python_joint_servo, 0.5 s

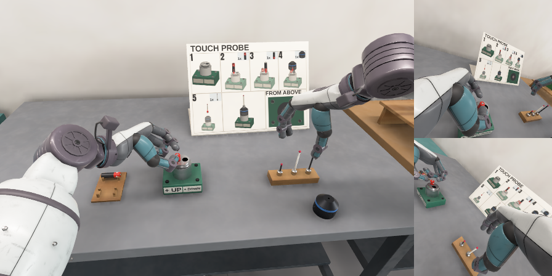R joints 74 60 -57 127 -137 79 -122, 641 -222 974, 0 0 -100, 100 5 0, 77, tips 22 9 153, 34 107 155, 9 107 154. L joints 62 37 -38 89 94 -55 18, 758 62 944, -31 -75 -58, -93 38 1, 13, tips 24 -35 133, 26 -82 135, 9 -54 92. Torso joints 480. Camera 298 224 1343, 72 -38 -58, -46 -89 1
right.servo_j([1.288, 1.046, -0.988, 2.218, -2.395, 1.383, -2.133])
right.gripper.move(0.077)
right.move_thumb(0.022, 0.009, 0.153)
right.move_index(0.034, 0.107, 0.155)
right.move_middle(0.009, 0.107, 0.154)
left.servo_j([1.081, 0.639, -0.671, 1.556, 1.635, -0.959, 0.309])
left.gripper.move(0.013)
left.move_thumb(0.024, -0.035, 0.133)
left.move_index(0.026, -0.082, 0.135)
left.move_middle(0.009, -0.054, 0.092)
torso.move(0.480)

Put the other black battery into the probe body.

left.servo_j([1.187, 0.683, -0.691, 1.487, 1.587, -1.061, 0.269])
left.move_middle(0.009, -0.054, 0.093)
